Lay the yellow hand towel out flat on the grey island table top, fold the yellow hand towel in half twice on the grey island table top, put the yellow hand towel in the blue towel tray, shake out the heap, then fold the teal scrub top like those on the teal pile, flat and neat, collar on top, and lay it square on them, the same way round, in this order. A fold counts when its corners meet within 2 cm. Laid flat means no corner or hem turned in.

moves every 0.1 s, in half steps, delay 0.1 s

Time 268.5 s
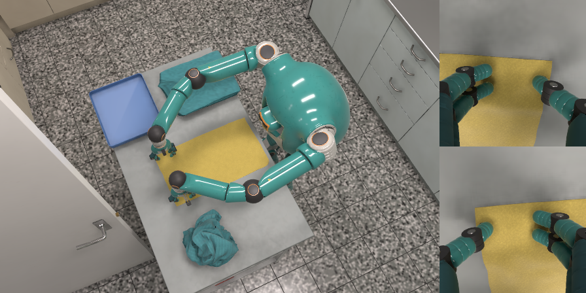C566 R430944438500600500591500541044t500469645i512530646m488530646e471879500 L453944388500600500409500459044t500531646i512470646m488470646e526883375

hold
Rt500499500 L499506499500502500500
Lt500502500
Rt500498500
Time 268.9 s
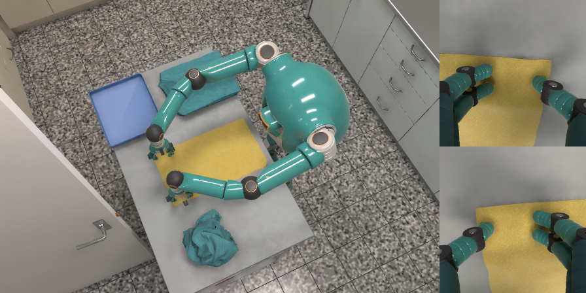C566 R429944438500600500591500540043t500470645i512530646m488530646e471879500 L452944388500600500408500460043t500531646i512470646m488470646e525883376

R500504500 L500504500i500501501
R500492500 L499494499
R500480500 L499484499
R500470500 L499478499
R503470500500498500500t500497500i500504500m500504500 L500478500t500499500i500499500
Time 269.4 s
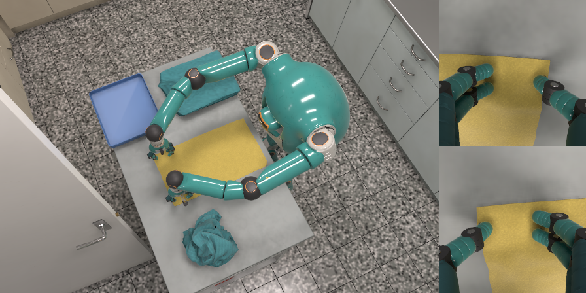C566 R429941438500600500591500540044t500468645i512529647m488530646e471877500 L451942387500600500408500460045t500532646i512471647m488471646e525881376

R510472498501486501500 L500486500
R514470496501474501500t500497500i500505500m500504500 L500492500
R515470495500466503500t500496500i500505500m500504500 L500496500
R517472496500464503500t500496500m500504500 L500496500
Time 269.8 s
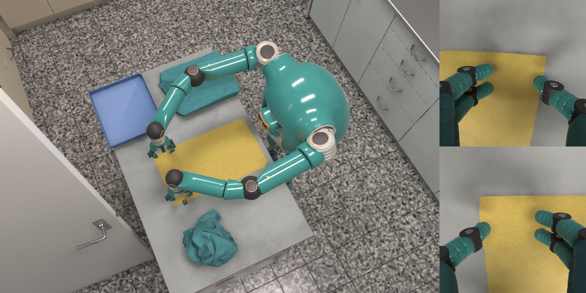C566 R431934438499600501585500552051t500465645i512534647m488533646e470874502 L451939387500600500408500460044t500532646i512470647m488471646e525880376

R518472498501466501500t500494500i500506500m500506500 L500496500
R518472495501466501500t500496500i500504500m500504500 L500496500
R518472495501466501500t500494500i500506500m500507500 L500496500
R520472496501466501500t500496500i500504500m500504500 L500496500
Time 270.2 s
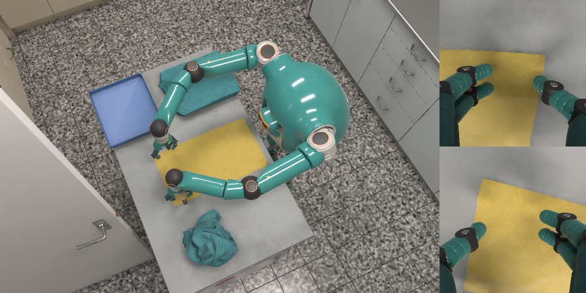C566 R435928437497600501569502572062t500460645i512539647m488539646e469871504 L451938387500600500408500460044t500532646i512470647m488471646e525880376

R520470496501466501500t500493500i500507500m500507500 L500496500
R521470495501464501500t500496500i500504500m500503500 L501496501
R519472493501466501500t500493500i500507500m500507500 L503496500
R517472494501466501500t500497500i500504500m500504500 L501496499
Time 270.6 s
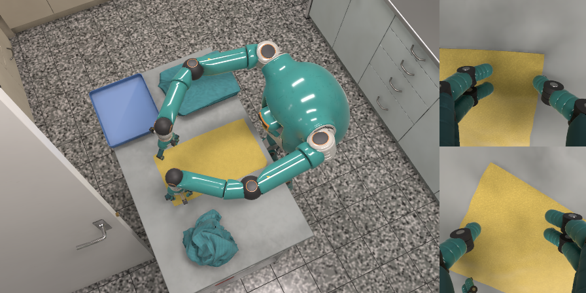C566 R439922436495600501548502588074t500454645i512545647m488545646e469867505 L452937388500600500408500460044t500532646i512470647m488471646e525879375

R517472494501466501500t500493500i500507500m500508500 L499496499
R517472494500466503500t500497500i500503500m500503500 L499496501
R518472495500466503500t500492500i500508500m500508500 L500496503
R517472496501464501500t500497500i500503500m500503500 L500496500
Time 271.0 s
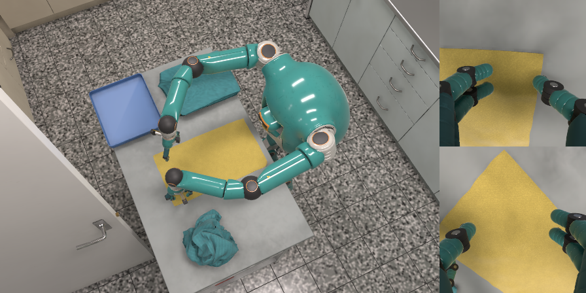C566 R443915435493600500524502597086t500448646i512551647m488551647e469864506 L452936388500600500408500460044t500532646i512470647m488471646e525879375

R518470495501464501500t500492500i500508500m500508500 L501496499
R518470495501466501500t500498500i500502500m500502500 L501496499
R518470495501466501500t500492500i500508500m500508500 L501496501
R518472495501468501500
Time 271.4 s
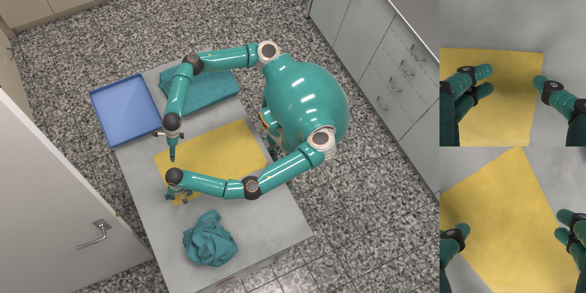C566 R447909434492600499498501600098t500442646i512557647m488557647e470860506 L452935387500600500408500460044t500532646i512470647m488471646e525878375

R513482498501480501500 L500498500
hold
R500502500500500500500
hold
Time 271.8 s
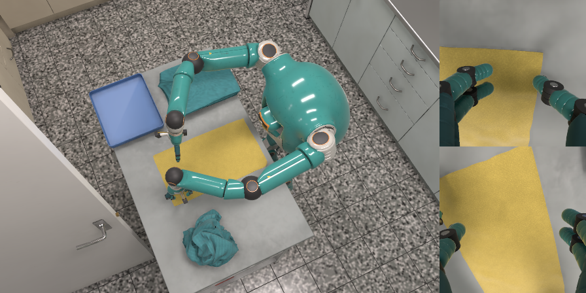C566 R449906433491600499485500599109t500436646i512562647m488563647e470859506 L452934387500600500408500460044t500532646i512470647m488471646e525878375

hold
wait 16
R493512502499514499500t500503500m500499500
R485522502499528499500t500508501i500496501m500496501
R481528507500534497500t500506500i500496500m500496500
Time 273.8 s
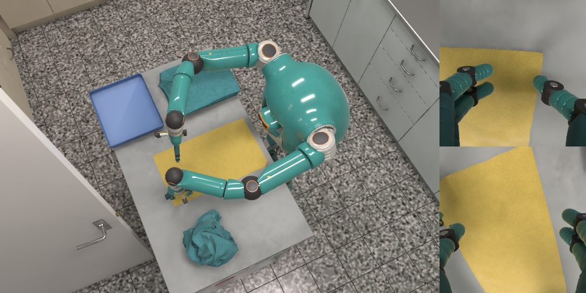C566 R448908433492600499493501600108t500437646i512562647m488562647e470861506 L452934387500600500408500460044t500532646i512470647m488471646e525878375

R481526507499536499500i500492500m500496500
R479528505499536499500i500497499m500497499
R478528504499534499500t500504499i500497499m500493499 L499500501
R480530504500534497500t500507500i500496500m500496500
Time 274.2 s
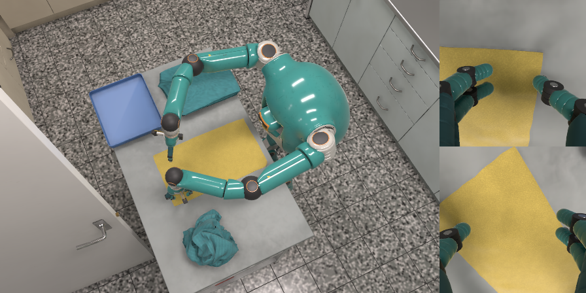C566 R444913435493600500519501598097t500443646i512556647m488557647e469864505 L452934387500600500408500460044t500532646i512470647m488471646e525878375

R480530504499534499500t500505500i500495500m500495500
R482528505499534499500t500507500i500495500m500494500
R482528505499534499500t500504500i500492500m500495500
R482528505499536499500t500507500i500495500m500495500 L499500499
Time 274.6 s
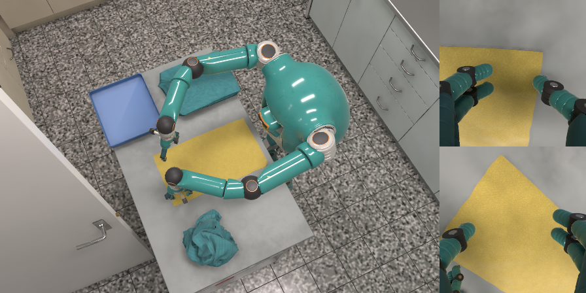C566 R440920436495600501543502590083t500450646i512551647m488550646e469867504 L452934388500600500408500460044t500532646i512470647m488471646e525878375

R482528505499534499500t500507500i500495500m500495500
R482528505498534496500t500507500i500495500m500495500
R482530505498534496500t500506500i500491500m500491500
R482528505499534499500t500505500i500495500m500495500
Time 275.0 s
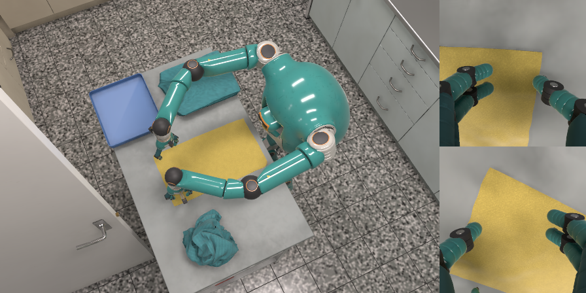C566 R436926437497600501565501576070t500458646i512544647m488545646e470870503 L451934387500600500408500460044t500532646i512470647m488471646e525878376

R481528507499534499500t500504500i500495500m500495500
R482528505499534499500t500504500i500495500m500495500
R482528505499536499500t500505500i500495500m500491500
R483528504499534499500t500505500i500495500m500495500
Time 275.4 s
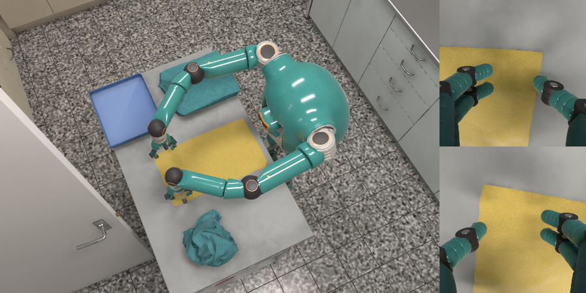C566 R432931438499600500581501559059t500462646i512539647m488539646e470873502 L451934387500600500408500460044t500532646i512470647m488471646e525878376

R483528504499532499500t500505500i500495500m500495500 L500502500
R489526501500520500500i500495500m500496500 L499512499
R496522499t500503500i500498500m500498500 L499522499
R500520500500500500500t500508498i500494499m500494499 L500528500
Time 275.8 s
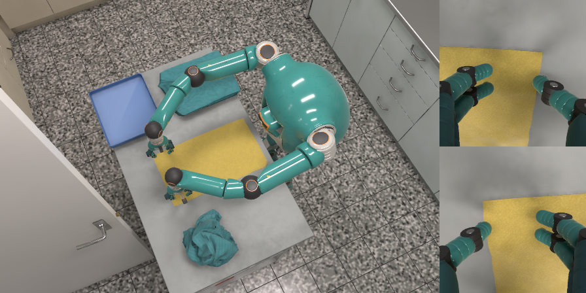C566 R429938438500600500592500540047t500468646i512532647m488532647e471876500 L451936387500600500408500460044t500532646i512470647m488471646e525879376

R499520501t500503500i500498500m500498500 L500526500
R499520501t500499500m500499500 L499526499
R500518500 L499526499
L500518500
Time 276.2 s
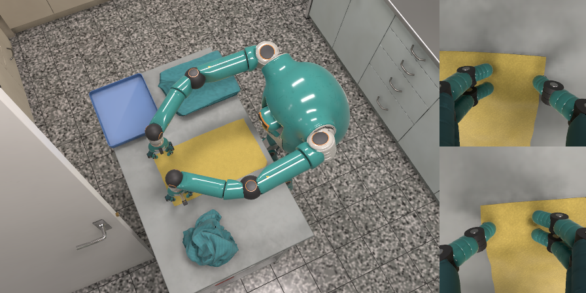C566 R429941438500600500592500540041t500472645i512530646m488529646e471878500 L451941387500600500408500460044t500532646i512470647m488471646e525881376

R500504500
hold
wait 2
R500502500 L500502500
R500506500 L500506500
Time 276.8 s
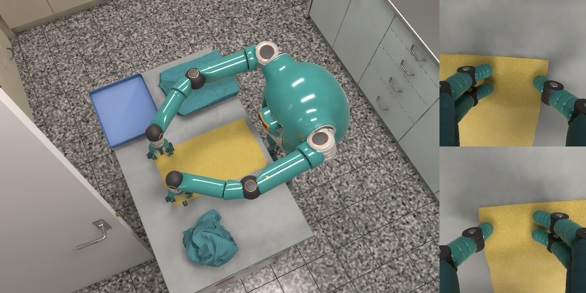C566 R429943438500600500592500540043t500469645i512530647m488529646e471879500 L451943387500600500408500460044t500532646i512470647m488471646e525882377

R500508500 L500508500
R500508500 L500510500
R500510500
R500510500 Li500500499
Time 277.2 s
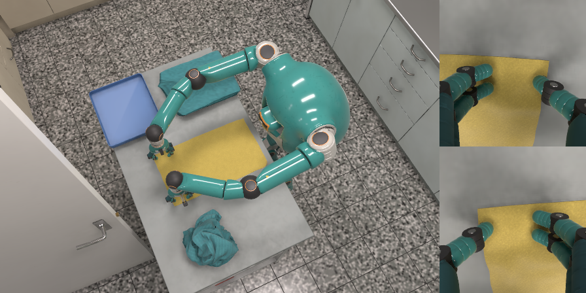C566 R429944438500600500592500540043t500469645i512529646m488529646e471879500 L451944387500600500408500460044t500532646i512470647m488471646e525882377

hold
Rm500501501 Lt500499500
Ri500501501 Li500500501m500499501
Rm500502501
Lt500499500
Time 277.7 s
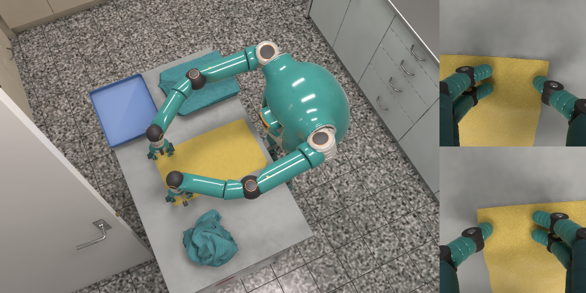C566 R429944438500600500592500540043t500469645i512529646m488529646e471879500 L451944387500600500408500460044t500531646i512470646m488471646e525883377

hold
Rt500503501i500498501m500499501 Lt500497500i500503501m500502501
Rt500506499i500496499m500496499 Lt500494498i500504499m500504499
R500508500t500512497i500491498m500491498 Lt500487497i500509498m500509498
Rt500516495i500487497m500487497 L499508499t500483495i500513497m500513497
R497506500t500513496m500489498
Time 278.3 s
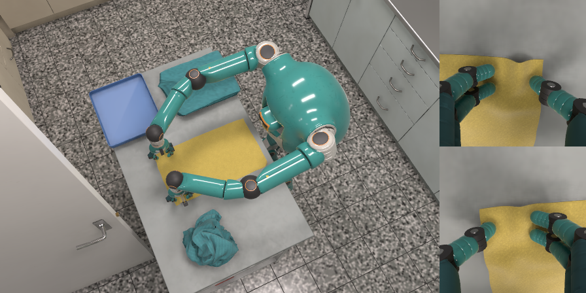C566 R429944438500600500591500540030t500477644i512524645m488524645e471880500 L451944388501600500408501460030t500523643i512476645m488476645e525883377

Rt500510497i500491498m500490498 Lt500490497i500510498m500510498
Rt500503500i500495500m500495500 Lt500497500i500505500m500505500
R500504500t500488505i500509504m500510504 L499504499t500501502i500501501m500501501
R500500500i500513505m500514504 L500500500t500504503i500499502m500499502
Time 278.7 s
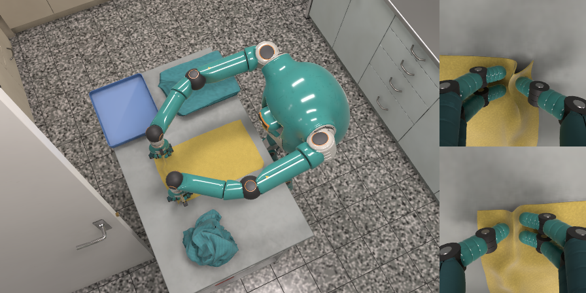C566 R429945438500600500592500540009t500488641i512514643m488513644e471880500 L451945387500600500408500460008t500511641i512486643m488487643e525883377

Ri500514504m500516503 Lt500502502
Rt500494501i500511502m500512502 Lt500500501i500500501m500500501
Rt500496501i500509502 Li500501500m500501500
Rt500499500i500508502 Lt500498500
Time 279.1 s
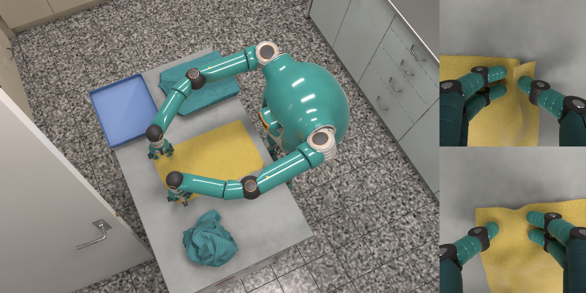C566 R429944438500600500592500540034t500475645i512525647m488527647e471879500 L451944387500600500408500460011t500514643i512486645m488486645e525883377

Ri500506502 Lt500499500
Rt500501500m500502501 Lt500501501i500499501m500499501
Ri500504501 Lt500502501
Ri500503501m500500501 Lt500503501m500498501
Ri500502501m500499500 Lt500502501i500498501
Rt500502500i500498500m500496500 Lt500502501m500498501
Rt500507498i500494498m500494498
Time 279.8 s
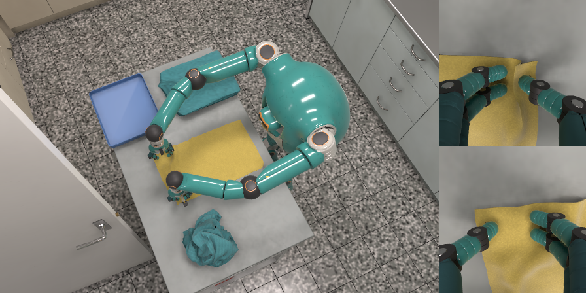C566 R429944438500600500592500540034t500475646i512526647m488527647e471879500 L451944387500600500408500460012t500515644i512486645m488486645e525883377

R500510500t500513496i500489497m500489497
Rt500516494i500486496m500487496 Li500498501
Rt500511497i500490498 Lt500502501
R497506500t500503500i500496500m500496500 Lm500498501
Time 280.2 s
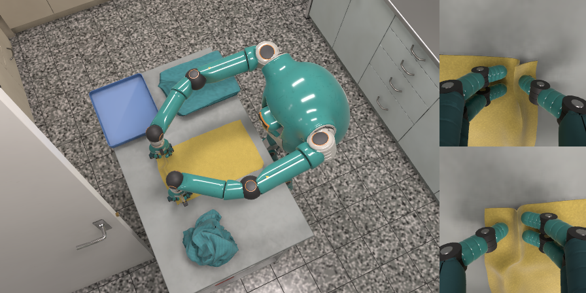C566 R429945438500600500592500540007t500490641i512514643m488515644e471880500 L451944387500600500408500460012t500515644i512486645m488486645e525883377

R497506500t500486505i500510504m500509504
R500500500i500513505 L500500500i500498501
Rt500486503i500514504m500511503
R500506500t500491502i500511503m500509502
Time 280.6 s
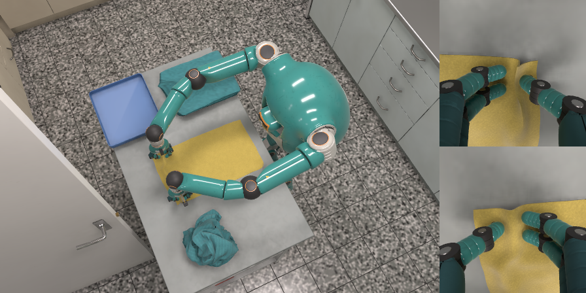C566 R429944438500600500592501540025t500478645i512520646m488521647e471879500 L451944387500600500408500460014t500516645i512485646m488485646e525883377

Rt500494501i500509502
Rt500498501i500508502m500505501
Rt500502500
Rt500503499i500501500m500499500
Rt500509497i500493498m500493498
